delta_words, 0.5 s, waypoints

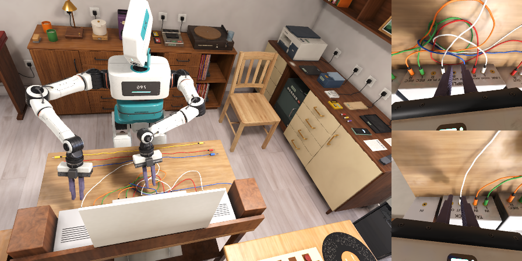R -373 1059 534, 3 91 -42, 100 0 7, 23. L -60 1058 629, 16 90 -40, 92 0 39, 23. Base. Camera 1151, 11 71 69, 99 -16 0

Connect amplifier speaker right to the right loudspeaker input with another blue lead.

R left 40 down 7 away 67 tipaway 1 cw 32 L right 131 down 8 away 102 tipaway 1 ccw 34 B500500500
